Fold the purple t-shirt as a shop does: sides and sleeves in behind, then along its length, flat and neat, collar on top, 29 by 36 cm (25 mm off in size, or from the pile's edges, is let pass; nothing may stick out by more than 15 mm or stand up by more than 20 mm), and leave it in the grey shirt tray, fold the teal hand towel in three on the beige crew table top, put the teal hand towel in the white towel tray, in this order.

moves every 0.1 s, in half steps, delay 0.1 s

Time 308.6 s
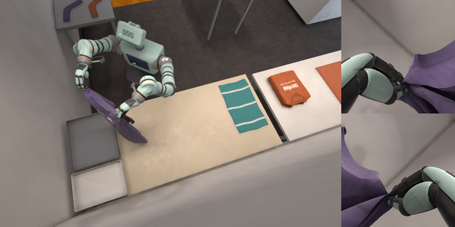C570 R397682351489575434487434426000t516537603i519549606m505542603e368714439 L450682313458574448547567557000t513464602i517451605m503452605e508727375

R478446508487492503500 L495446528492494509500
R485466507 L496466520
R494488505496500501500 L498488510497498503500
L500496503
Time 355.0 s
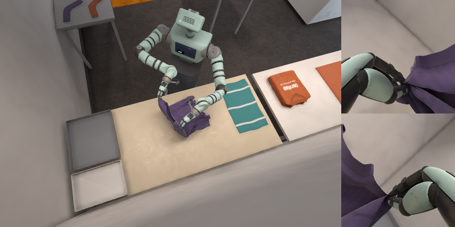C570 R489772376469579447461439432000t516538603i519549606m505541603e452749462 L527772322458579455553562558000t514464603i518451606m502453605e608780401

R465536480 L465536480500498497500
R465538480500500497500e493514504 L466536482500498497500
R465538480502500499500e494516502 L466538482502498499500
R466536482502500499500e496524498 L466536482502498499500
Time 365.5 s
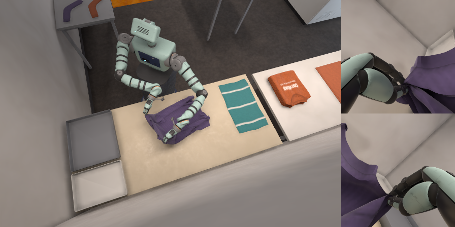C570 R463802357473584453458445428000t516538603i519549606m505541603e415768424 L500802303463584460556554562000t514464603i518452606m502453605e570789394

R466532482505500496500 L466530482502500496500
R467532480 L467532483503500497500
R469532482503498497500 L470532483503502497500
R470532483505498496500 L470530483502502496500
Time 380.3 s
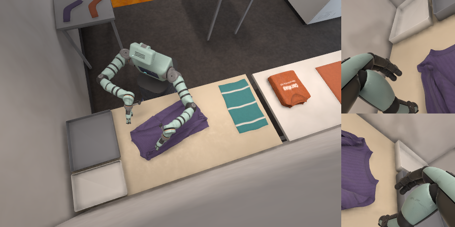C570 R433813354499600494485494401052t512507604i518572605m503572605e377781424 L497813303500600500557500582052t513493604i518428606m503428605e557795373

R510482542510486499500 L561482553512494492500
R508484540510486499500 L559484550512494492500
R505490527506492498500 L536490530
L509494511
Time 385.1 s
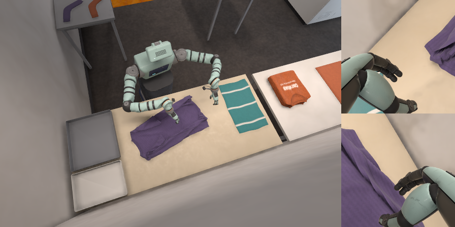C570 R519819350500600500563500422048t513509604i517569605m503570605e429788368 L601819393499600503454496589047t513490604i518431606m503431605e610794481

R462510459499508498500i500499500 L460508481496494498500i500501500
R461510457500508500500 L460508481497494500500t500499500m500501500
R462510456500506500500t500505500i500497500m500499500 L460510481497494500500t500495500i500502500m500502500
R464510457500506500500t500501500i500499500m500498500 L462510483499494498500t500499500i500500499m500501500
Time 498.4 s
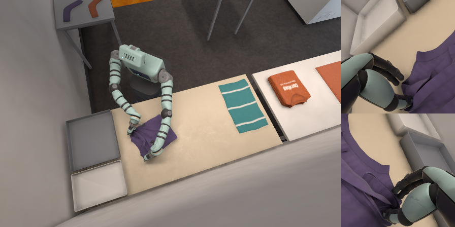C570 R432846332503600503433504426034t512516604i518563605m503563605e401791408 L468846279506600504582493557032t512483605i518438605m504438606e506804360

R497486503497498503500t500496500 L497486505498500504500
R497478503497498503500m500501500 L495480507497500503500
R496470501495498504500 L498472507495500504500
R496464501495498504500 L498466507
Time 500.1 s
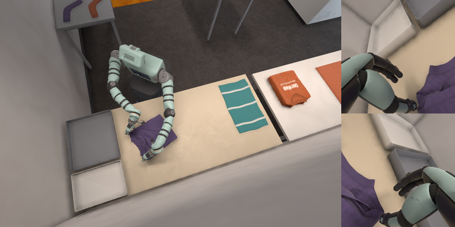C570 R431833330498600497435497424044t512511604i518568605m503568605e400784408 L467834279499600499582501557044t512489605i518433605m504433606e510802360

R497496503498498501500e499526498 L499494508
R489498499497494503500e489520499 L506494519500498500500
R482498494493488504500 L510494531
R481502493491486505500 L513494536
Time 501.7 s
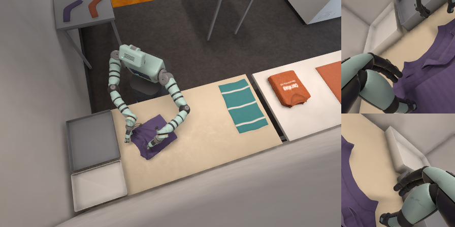C570 R428842314494599484467483407044t512511604i518568605m503568605e401795408 L477832304499600498579502561044t512489605i518433605m504433606e543805371

R503518492499488498500 L511494535503498500500
R500516497 L512494532
R500516503 L512494532
R500516506 L513494534500500500500
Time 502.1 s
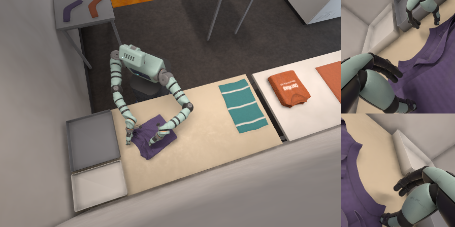C570 R429846312495599484471483406044t512511604i518568605m503568605e403798408 L479832310499600499579501562044t512489605i518433605m504433606e549803375

R498516507 L513494534500498500500
R498516507 L513496534
R498516507 L512496532
R498516507 L512494532
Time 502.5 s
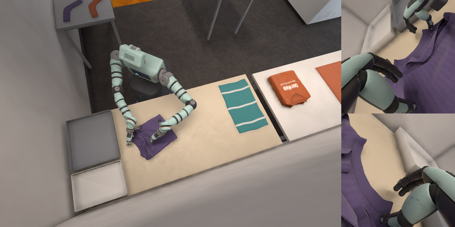C570 R429851312495598483471483406044t512511604i518568605m503568605e405801409 L482831317499600499578502562044t512489605i518433605m504433606e555800380

R498516507 L510494531500498500500
L506494519
L502496509
L500498503
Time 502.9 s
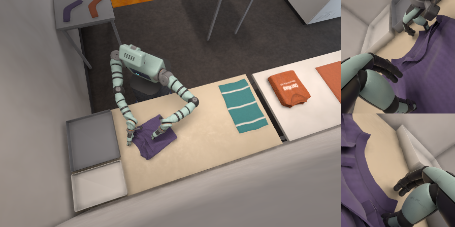C570 R429853313495598483471483406044t512511604i518568605m503568605e406802409 L484831321499600499577502563044t512489605i518433605m504433606e558797383

hold
hold
hold
L500496500
Rt501500500
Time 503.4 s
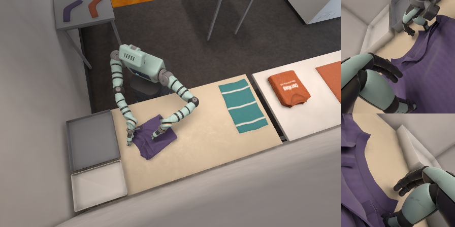C570 R429853312495598483471483406044t512511604i518568605m503568605e406802409 L484831321499600499578502563044t512489605i518433605m504433606e558797383

hold
Rt501500501
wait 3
R500498506 L495502534
R500500506 L491508566
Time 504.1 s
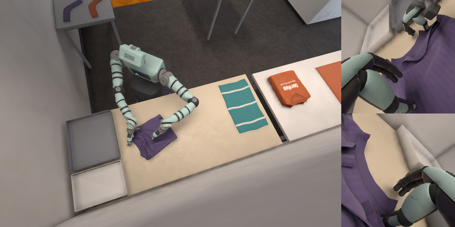C570 R429853312495599484471483406044t513511605i518568605m503568605e406802409 L483832323499600499577502563044t512489605i518433605m504433606e559796384

Rt501499499 L490510574500498500500
L487512571
R497500505 L488510566
L490512562
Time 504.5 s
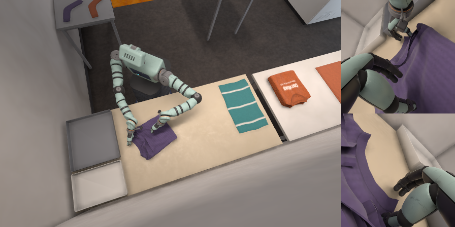C570 R429854313495599484471483406043t513512604i518568605m503568605e406802409 L481835339499600498577502564044t512489605i518433605m504433606e564789390

L491512557503498500500
L493512551
L494514542500498500500
Rt501498501 L494514536
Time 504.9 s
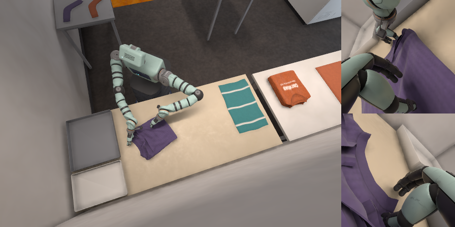C570 R429854313495599484471483406043t513512604i518568605m503568605e406802409 L479839350499600499576502565044t512489605i518433605m504433606e565785393

L495514531
L497516524
L499518517500498500500
Rt500497500 L499520514
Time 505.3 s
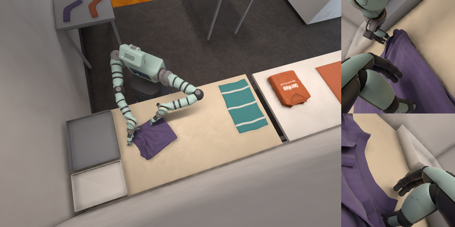C570 R429854313495599484471483406043t513512605i518568605m503568605e406802409 L478844355499600499575502566044t512489605i518433605m504433606e566786393

L499522511
L499524508
L499522508
L499520508
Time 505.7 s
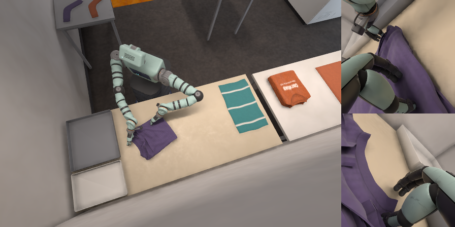C570 R429854313495599484471483406043t513512605i518568605m503568605e406802409 L478849356499600499575502566044t512489605i518433605m504433606e566791393

Rt500497500 L499516508
L500510506
L500504503
Rt500497500 L500502503
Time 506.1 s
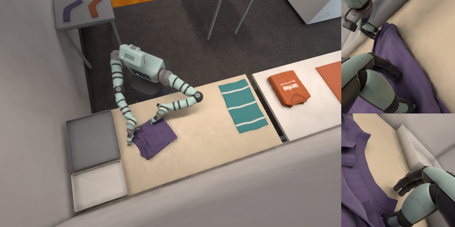C570 R429854313495599484471483406044t513511604i518568605m503568605e406802409 L478852357499600499575502566044t512489605i518433605m504433606e566794393

hold
L503498503t501500499m500499499
L504498505
L505498506
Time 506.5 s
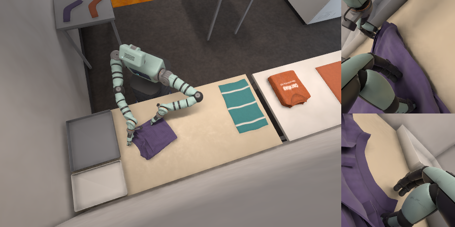C570 R429854313495599484471483406044t513511604i518568605m503568605e406802409 L479852357499600499575502566043t513488604i518432605m504432605e566793393

Rt500497500 L507498508m499500500e504500505
L507498508
L511498509
L513496510
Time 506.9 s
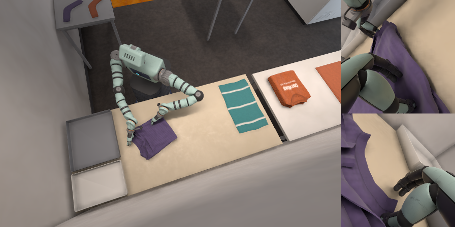C570 R429854313495599484471483406044t513511604i518568605m503568605e406802409 L481852359499600499575502566043t513488604i518432605m503432605e567790395

L513498510t500502501
L515498511i501501500
L519496513m501501501e499458514
Rt500497501 L516498515e498464513
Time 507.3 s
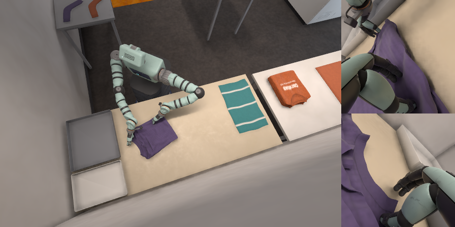C570 R429854313495599484471483406044t513511604i518568605m503568605e406802409 L484852361499600499575502566044t513489605i518432605m503432605e567781398

L509498511e497480505
hold
Li499501499
Rt500498500
hold
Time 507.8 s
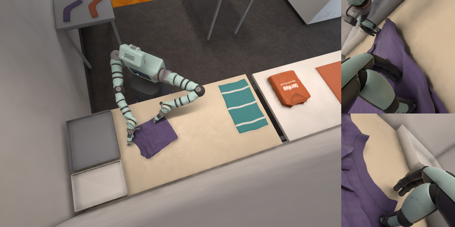C570 R429853313495599484470483406044t513510605i518568605m503568605e406802409 L484852361499600499575502566044t513489605i518432605m504432606e567779398

Li500501500m500500499
L501496504
R498488504 L501488504i500501501
R498476504t500498499 L503478503
R497470505t500500499 L503474503
R498472507t500502500 L503472503
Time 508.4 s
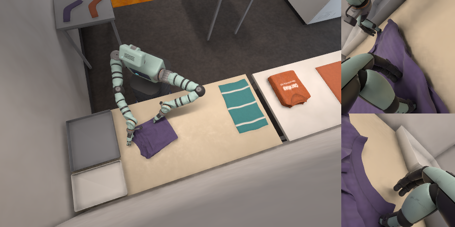C570 R429851312495598484471483406046t513509605i518568605m503568605e405800409 L485849361499600499575502566044t513490605i518433605m504433605e569783400

R498472507t500502500 L501474502t500499500i500499500
R500474506500500500500t500501500i500501500m500501500 L500478500i500499500
R498476507502502499500 L500480497500502500500
R498478510502504499500t500498500i500502500m500502500 L500480494
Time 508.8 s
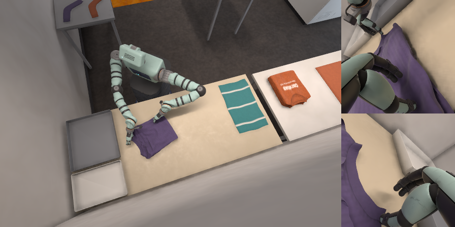C570 R429845313495599484470483406045t513511604i518568605m503568605e403798408 L485845361499600499575502566044t513489605i518432606m504433605e571785402

R499480514503506500500 L498480489
R497480518503506500500t500497500i500502500m500502500 L496480480
R498478523502506499500t500498500 L496482474
R499480527503506497500t500498500i500502500m500502500e479482497 L494482468500502500500
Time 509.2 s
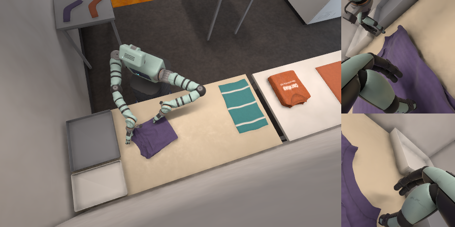C570 R429842315494599486466485407049t513508604i518570605m503570605e400795408 L484841357499600499576501565044t513489605i518432606m504433605e569781400

R499480530503506497500 L492482462
R499480533503506500500t500498500i500502500m500502500 L493482458
R499482535503504500500i500502500m500502500 L491482452
R500484540503504497500t500498500i500502500m500502500 L491484447
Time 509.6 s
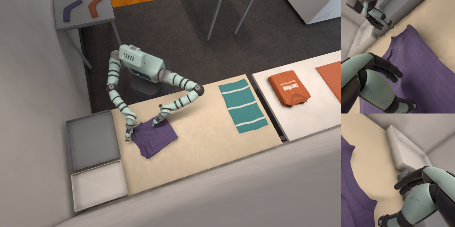C570 R429838321494599487462486409052t513507604i518572605m503572605e393791408 L483838347499600500576501565044t513489605i518432606m504433605e560768396

R500484543503506497500t500498500i500502500m500502500 L490484443499502498500
R499484545504506499500t500498500i500502500m500502500 L489484438
R501486547504506499500t500498500m500502500 L487486432
R500488550504506499500t500498500i500502500m500502500 L486486428498500501500
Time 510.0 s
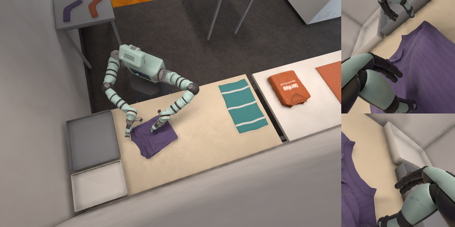C570 R429835330495599489458488410057t512505604i518574605m503574605e386788409 L481835333500600500577500564044t513489605i518432606m504433605e548759390

R500488552504506499500t500498500m500502500 L484488426
R500490550504506499500 L486490431498502501500
R500492531 L492492460
L498496489
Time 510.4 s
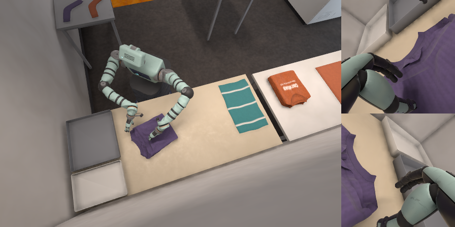C570 R429833340496600491454490412060t512503604i518576605m503576605e381785410 L478834316499600500578501563044t513489605i518432606m504433605e540762383

R501496504
hold
L500496506
hold
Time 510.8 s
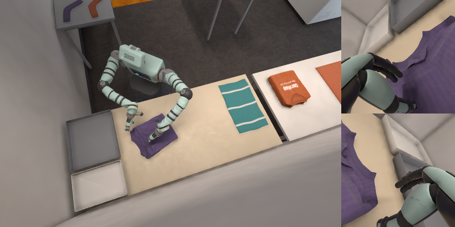C570 R429833341496600492454491412060t512503604i518576605m503576605e381785410 L478834316499600499578501563044t513489605i518432606m504433605e540762383

R500498503
R501498502
hold
hold
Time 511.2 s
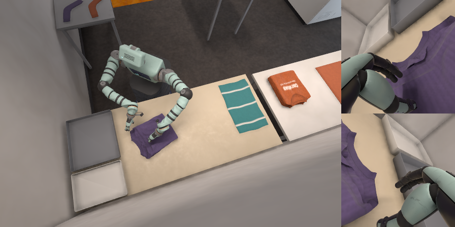C570 R429833340496600492454491412060t512503604i518576605m503576605e382785410 L478834316499600499578501563044t513489605i518432606m504433605e540762383

hold
Le500510494
Le508520493
R500498503 Le512528492
Le512530492
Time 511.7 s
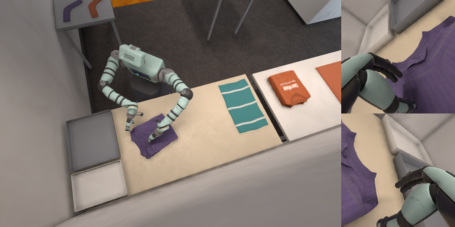C570 R429833340496600492454491412060t512503604i518576605m503576605e382785410 L478834316499600499578501563044t513489605i518432606m504433605e542765382

Le513526497
Le510530494
hold
hold
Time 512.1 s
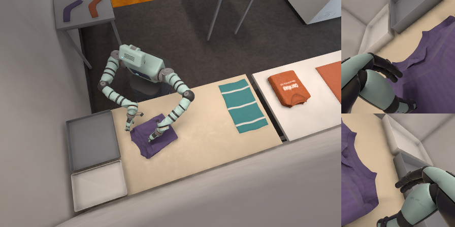C570 R429834340496600492454491412060t512503604i518576605m503576605e382785410 L478834316499600499578501563044t513489605i518432606m504433605e545770382

hold
L500494503
L504490502500498500500
L515482495497496500500
L529470491496494501500
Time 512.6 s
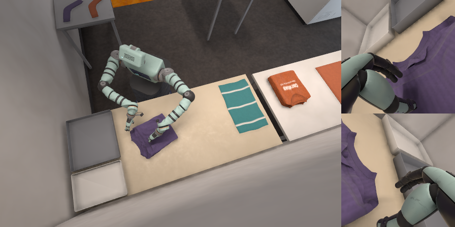C570 R429833340496600492454491412060t512503604i518576605m503576605e382785410 L479833316499600499577501564044t513489605i518432606m504433605e546770383

L542458488496490501500
L554446486494488502500
L566440485494486505500e531492526
L577436489495482507500e536494533
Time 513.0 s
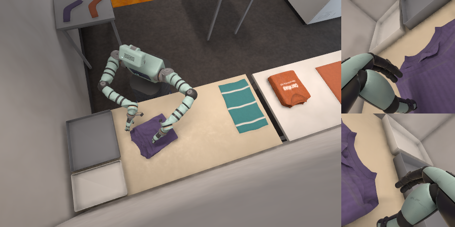C570 R429833340496600492454491412060t512503604i518576605m503576605e382785410 L491822312497600494570506571044t513489605i518432606m504433605e553769388

L584436494495482510500e540500537
L587442500496482514500
L586452505500482518500
L582466509502484524500e544540533
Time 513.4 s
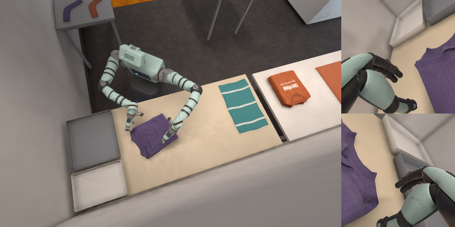C570 R429833340496600492454491412060t512503604i518576605m503576605e382785410 L511810311486599491558515580044t513489605i518432606m504433605e564772398

L569480512505488530500e541558526
L548498517509492535500e533574517
L523506515514492544500e520582502
L499498498522486560500e507588489
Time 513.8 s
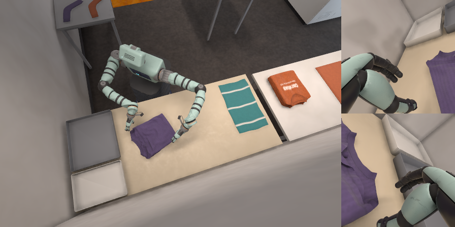C570 R430834340496600492454491412060t512503604i518576605m503576605e382785410 L521808313464593494548524585044t513489605i518432606m504433605e572789403

L490506477521484553500e487580472
L495540460510494521500e474568457
L490564451500504497500e459562443
L471568451497510487500e448554436
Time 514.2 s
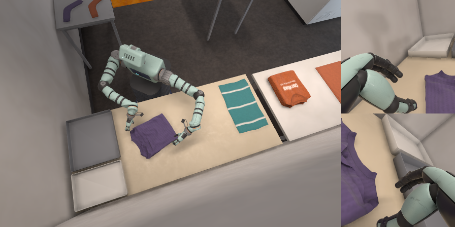C570 R429833340496600492454491412060t512503604i518576605m503576605e381785410 L519814306441580501536525590044t513489605i518432606m504433605e567805395

L450564454497516481500e437542433
L432554458496520477500
L421542463495522475500
L413528466491524474500
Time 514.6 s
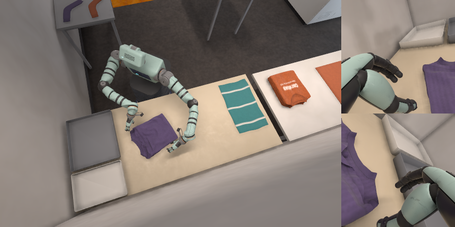C570 R429834340496600492454491412060t512503604i518576605m503576605e381785410 L505830295455589509553519582044t513489605i518432606m504433605e552811379

L411514473489524472500e421490441
L415500478489524472500e425476449
L422488483488522471500e424472454
L430480486487520472500e429472460
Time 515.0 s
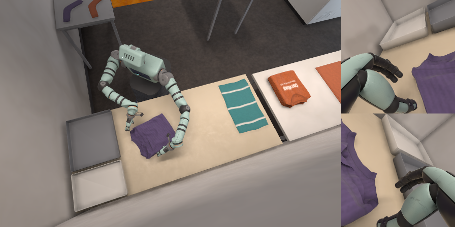C570 R429834340496600492454491412060t512503604i518576605m503576605e382785410 L488833289473596510570512571044t513489605i518432606m504433605e536807368

L440474488488518476500e434468469
L451474492489516478500e442470476
L459472495489512481500e452472481
L469474498490510485500e460478487
